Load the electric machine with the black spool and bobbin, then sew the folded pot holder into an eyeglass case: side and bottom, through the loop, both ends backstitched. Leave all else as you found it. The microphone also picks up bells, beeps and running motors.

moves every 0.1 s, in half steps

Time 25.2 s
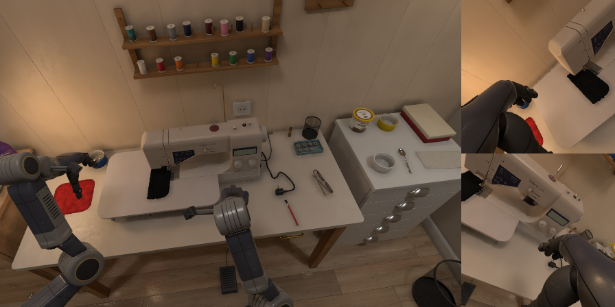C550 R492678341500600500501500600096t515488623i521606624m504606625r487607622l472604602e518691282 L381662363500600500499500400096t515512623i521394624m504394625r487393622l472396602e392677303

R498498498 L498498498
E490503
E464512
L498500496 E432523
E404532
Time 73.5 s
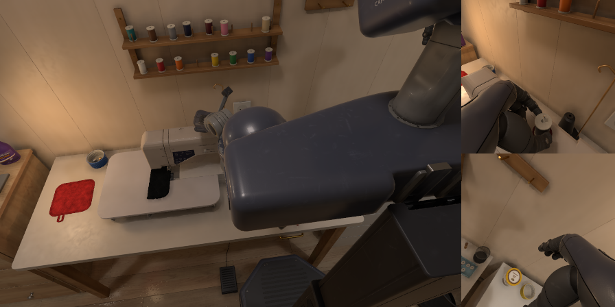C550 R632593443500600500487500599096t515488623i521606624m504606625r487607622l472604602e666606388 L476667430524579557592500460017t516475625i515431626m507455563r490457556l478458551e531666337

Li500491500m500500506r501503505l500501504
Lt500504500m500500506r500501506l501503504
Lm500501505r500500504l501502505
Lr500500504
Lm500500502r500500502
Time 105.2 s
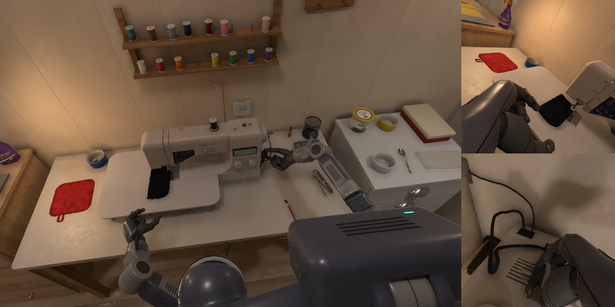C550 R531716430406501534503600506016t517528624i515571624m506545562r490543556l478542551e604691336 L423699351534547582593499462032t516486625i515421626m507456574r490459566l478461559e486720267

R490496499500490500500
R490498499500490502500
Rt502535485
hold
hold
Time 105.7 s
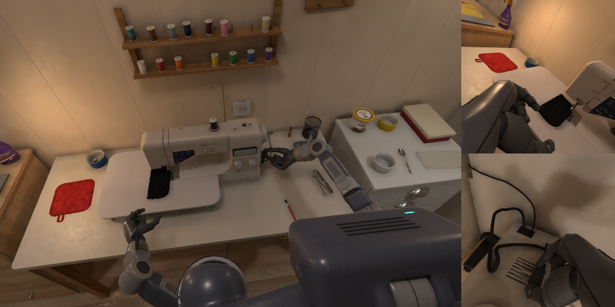C550 R531716430404501529503600507016t517527624i515571624m506545562r490543556l478542551e603690338 L423699351534547582593499462032t516486625i515421626m507456574r490459566l478461559e486720267

R502496496
R516496498
R526496496500504500500
R535496493500510500500t500529489i505471490r500501499
R537494490500516500500t500521493i504478494m500500499l500501499
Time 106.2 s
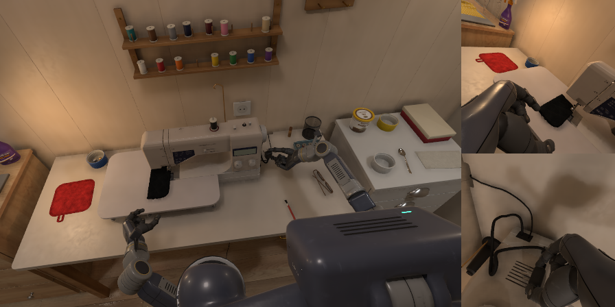C550 R537715429406501534503600506016t515527624i515571624m506545562r490543556l478542551e606692336 L422699350534547582593499462032t516486625i515421626m507456574r490459566l478461559e486720267

R537490488500522500500t499515496i503484496
R536484485500524500500t501516496
R536478483502526500500m500500501
R532476479502526500500e527522466
R528474479500524500500t503520495i501483496l500499501
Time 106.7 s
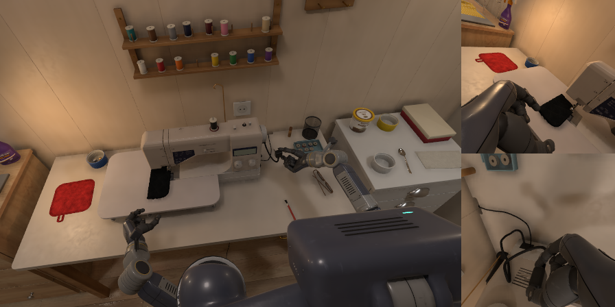C550 R547710426417501555505600506017t513526624i516571625m506545562r490544555l478542550e614699326 L422699350534547582593499462032t516486625i515421626m507456574r490459566l478461559e486720267

R522470478500522500500t503518495i501485496
R516472477500520502500t504521494i502481495
R512472481500518502500t504525492i503476493
R508476483502514500500t503523493i503478494
R503484488502508500500t503519494i503482495
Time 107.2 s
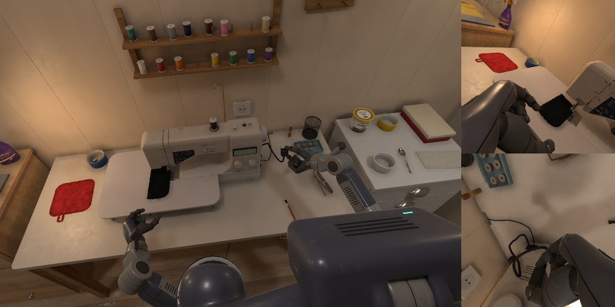C550 R551704421427501568506600505017t515526624i515571625m506545563r490544555l478542551e616703320 L422699350534547582593499462032t516486625i515421626m507456574r490459566l478461559e486720267

Rt502517495i502484496
Rt502519495i502482496
Rt503523493i503478494
Rt503527491i504475492
Rt504532488i505469489
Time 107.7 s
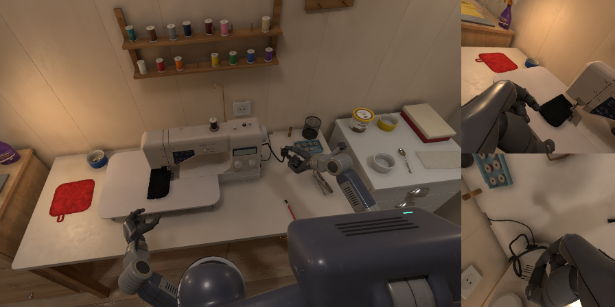C550 R551703421427501568506600505017t515527624i515571625m506545563r490544555l478542551e616703319 L422699351534547582593499462032t516486625i515421626m507456574r490459566l478461559e486720267

Rt505535485i506466487 B506496503
Rt505537484i507465486 B516490509
B527484516
Rt504536484 B537479521
R505504507 B545475525
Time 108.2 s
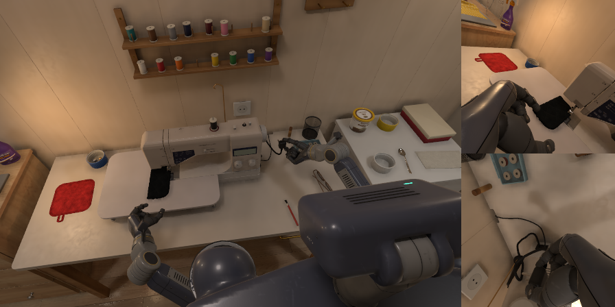C550 R550703432424501565505600505016t515528624i514571625m506545563r490544555l478542551e619703334 L424699356530547583594499466032t516486625i515421626m507456574r490459566l478461559e492720276

Rt503533487i506467488 B551472529
Rt502525491i504474492m500500499l501501499 B554470531
Rt501517495i503482496 B553470531
Rt501516495i503484496 B551472529
B546474527
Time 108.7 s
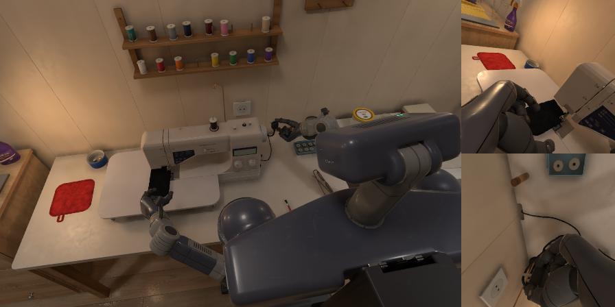C550 R544703465417501555504600506017t515527624i515572625m506545562r490544555l478543550e625703372 L430699374519547586598499478032t516486625i515421626m507456574r490459566l478461559e505720300

Rm500500501l500499501 B539478523
B530483517
B519489511
B508495505
hold
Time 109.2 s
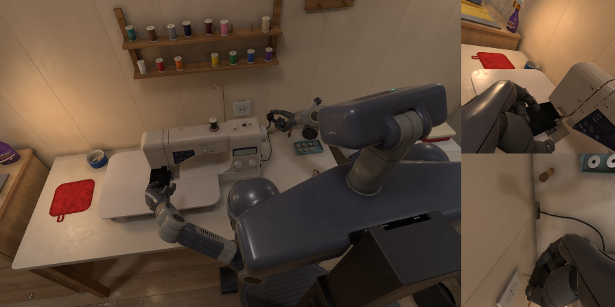C550 R541704477414501551504600506017t515527624i515572625m506545563r490544555l478542551e626703391 L431699380515547587599499483032t516486625i515421626m507456574r490459566l478461559e510720312

hold
R498498499500502500500
R501502504
hold
hold
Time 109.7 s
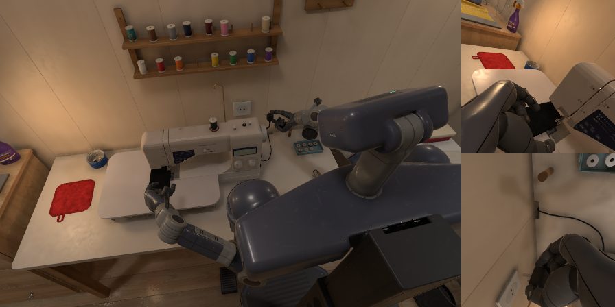C550 R541704477414501552505600506017t515527624i515572625m506545563r490544555l478542551e626703391 L430700380515547587599499483032t516486625i515421626m507456574r490459566l478461559e510720312

hold
hold
hold
hold
E492500
E480500
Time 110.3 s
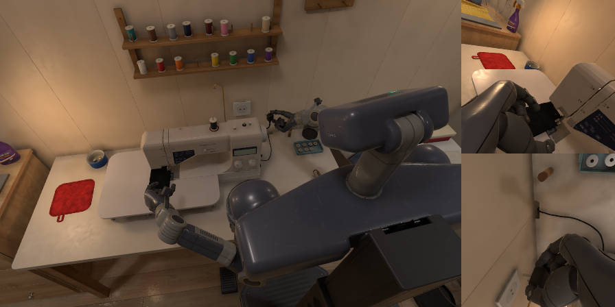C550 R541703477414501552505600506017t515527624i515572625m506545563r490544555l478542551e626703391 L430699380515547587599499483032t516486625i515421626m507456574r490459566l478461559e510720312

Rt503516495 E474500
hold
hold
hold
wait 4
Rt501517496m499498504
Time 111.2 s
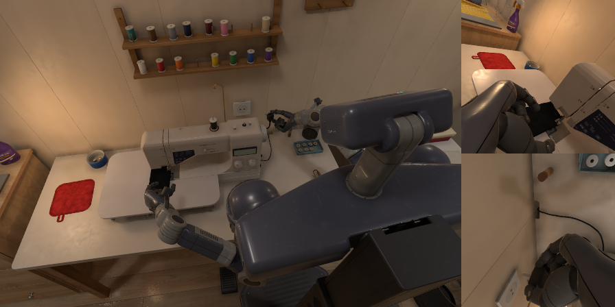C550 R541703477414501552505600506017t516526624i515571625m506545563r490544555l478542551e626703391 L430699380515547587599499483032t516486625i515421626m507456574r490459566l478461559e510720312

Rm500499506
Rm500498505
Rm500498505
Rm500497504
Rm500497504
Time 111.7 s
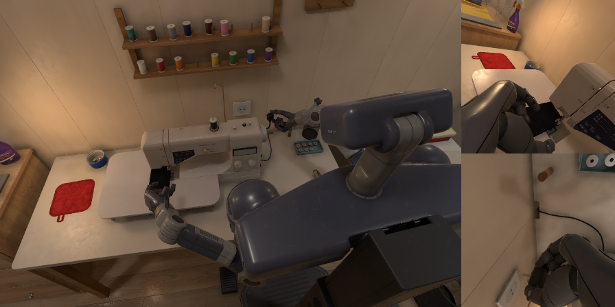C550 R541703477414501552505600506016t516526624i515571625m506541571r490544555l478542551e626703391 L430699380515547587599499483032t516486625i515421626m507456574r490459566l478461559e510720312

Rm500497504
hold
hold
Rm500500507
Rm500501508
Rm500501507
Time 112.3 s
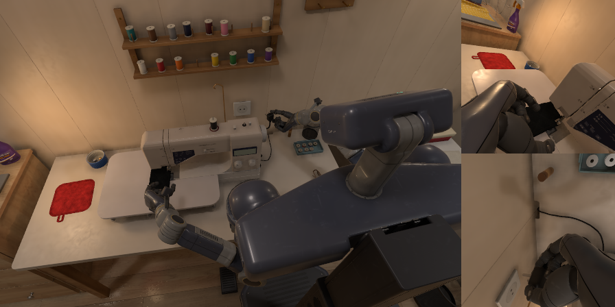C550 R541703477414501552505600506014t516526624i515571625m506538580r490544555l478542551e626703391 L430699380515547587599499483032t516486625i515421626m507456574r490459566l478461559e510720312

Rm500500506
Rm500499505
Rm500499505
Rm500499505
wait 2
Rm500500505r499499507
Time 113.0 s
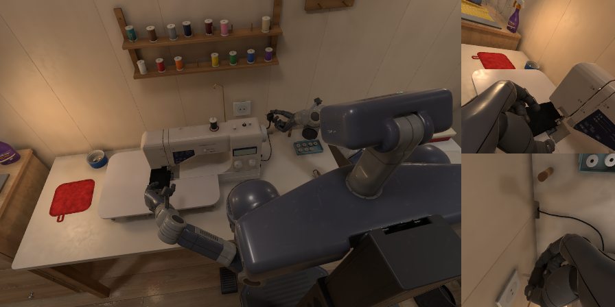C550 R541703477414501552505600506013t516526624i515571625m506537591r490544555l478542551e626703391 L430699380515547587599499483032t516486625i515421626m507456574r490459566l478461559e510720312

hold
Rm499500505r500499507
Rm499501505r500500508
Rm500501505r500501508
Rm500501505r500501508
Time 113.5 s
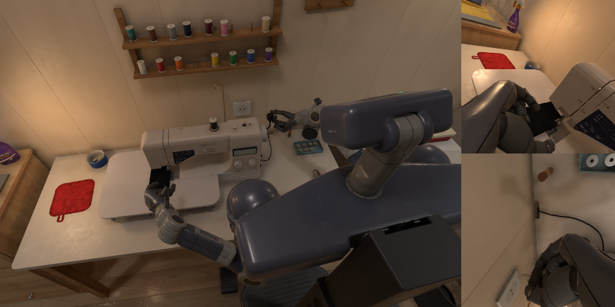C550 R541703477414501552505600506013t516526624i515571625m505537598r490542566l478541551e626703391 L430699380515547587599499483032t516486625i515421626m507456574r490459566l478461559e510720312

Rm500501505r500501508
Rm500501505r500500506
hold
Rm500502506r500499505
Rm499504507
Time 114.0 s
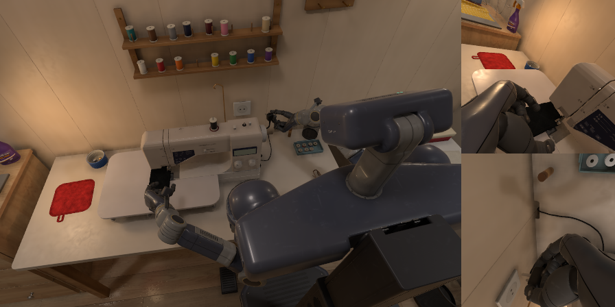C550 R541703477414501552505600506013t516526624i515571625m506536603r490543577l478542551e626703391 L430699380515547587599499483032t516486625i515421626m507456574r490459566l478461559e510720312

Rm499506508r500499505
Rm500509509r500499504
Rm500511510r500499504
Rm500512510r500499504
Rt499516496r500499505
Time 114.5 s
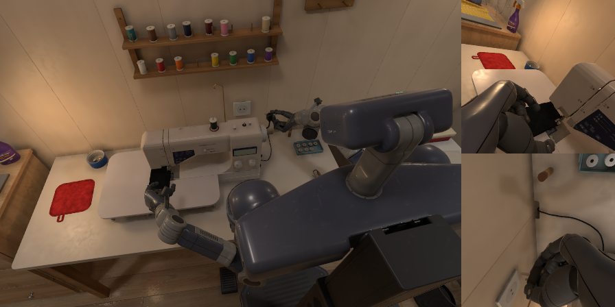C550 R541703477414501552505600506013t517528624i516573625m505538608r490541585l478542551e626703391 L430699380515547587599499483032t516486625i515421626m507456574r490459566l478461559e510720312

hold
hold
Rm500497494r501495501
Rm500495492r500499504
Rr500500505
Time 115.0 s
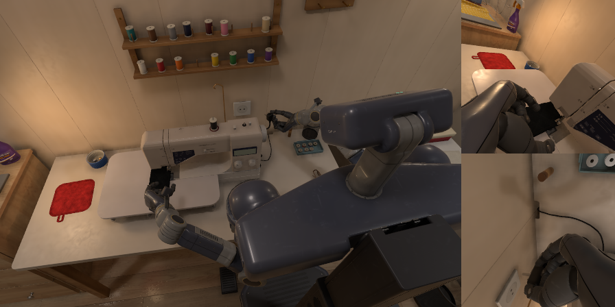C550 R541703477414501552505600506012t516527625i515573625m505536603r490537590l478542551e626703391 L430699380515547587599499483032t516486625i515421626m507456574r490459566l478461559e510720312

Ri502484496m500498498r500502506
Rt502516495m500499498r500501505
Rr500501505
Rr500501505
hold
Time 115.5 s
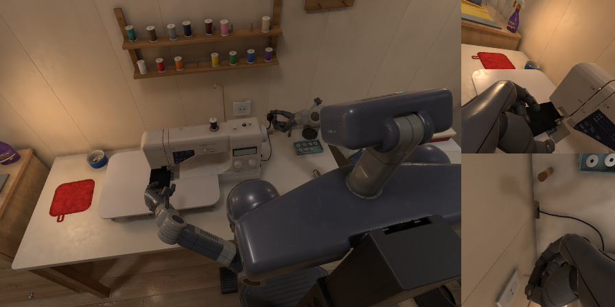C550 R541703477414501552504600506011t516527624i515572625m505533599r490540599l478542551e626703391 L430699380515547587599499483032t516486625i515421626m507456574r490459566l478461559e510720312

hold
Rm500500495r499505506
Rr499505506
Rm500500495r499504506
Rm500500496r500503505
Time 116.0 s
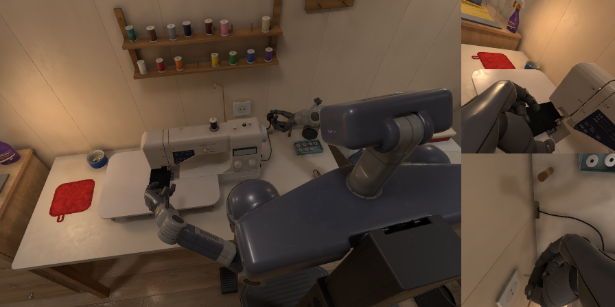C550 R541703477414501552504600506011t516527624i515572625m506533594r489545607l478542551e626703391 L430699380515547587599499483032t516486625i515421626m507456574r490459566l478461559e510720312

Rr500502504
Rr500503504
Rr500503504
hold
hold
Rr499503504
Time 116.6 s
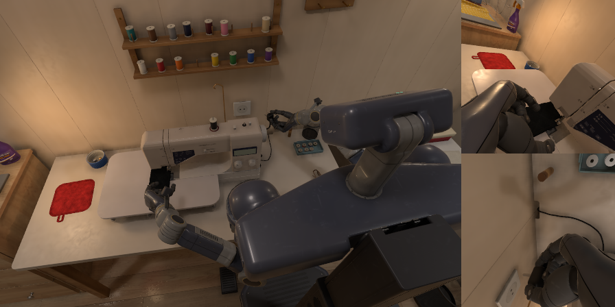C550 R541703477414501552504600506011t516527624i515572625m506533591r489549613l478542551e626703391 L430699380515547587599499483032t516486625i515421626m507456574r490459566l478461559e510720312

hold
Rr500513505
Rr502512504
Rr502512503
Rr503512503
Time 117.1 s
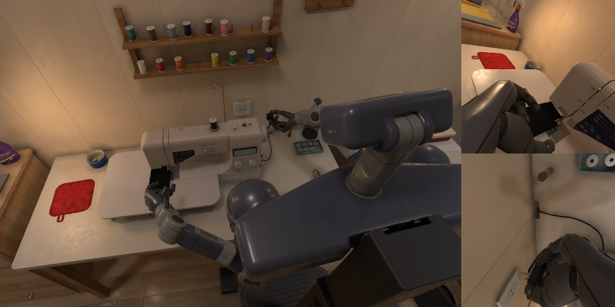C550 R541703477414501552504600506011t517527624i516573625m506533591r490556617l478542551e626703391 L430699380515547587599499483032t516486625i515421626m507456574r490459566l478461559e510720312

Rr502512503
Rr500513503
hold
hold
hold
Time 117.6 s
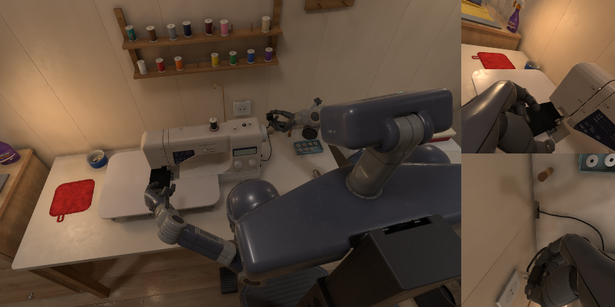C550 R541703477414501552505600506011t516528624i516573625m506533591r490564618l478542551e626703391 L430699380515547587599499483032t516486625i515421626m507456574r490459566l478461559e510720312

hold
hold
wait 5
R490498500
R479498504500502502500
R470498506500504502500
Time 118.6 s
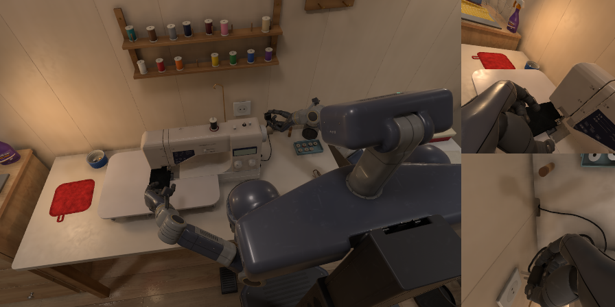C550 R538703477415501552504600505011t516528624i516573625m506533591r490566618l478542551e625703392 L430699380515547587599499483032t516486625i515421626m507456574r490459566l478461559e510720312

R466500507500504502500
R461500508499504504500
R459500508499504504500
R460500506500504502500
R460500506500504502500
